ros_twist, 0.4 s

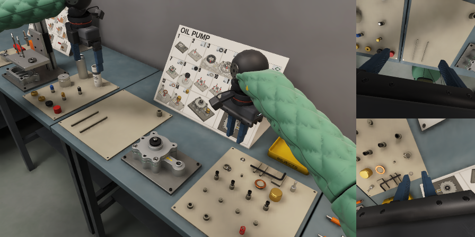R 810 -140 885, -1 0 -100, 19 98 0, 27. L 699 361 983, -1 0 -100, 0 -100 0, 110. Base. Camera 251 -380 1388, 62 50 -61, 64 -77 3

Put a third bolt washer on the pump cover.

right_twist: {linear: {x: 0.053, y: -0.063, z: -0.098}, angular: {x: 0.00, y: 0.00, z: 0.38}}
right_gripper: {position: 0.024}
left_twist: {linear: {x: 0.000, y: 0.000, z: 0.000}, angular: {x: 0.00, y: 0.00, z: 0.00}}
left_gripper: {position: 0.110}
cmd_vel: {linear: {x: 0.000, y: 0.000}, angular: {z: 0.000}}
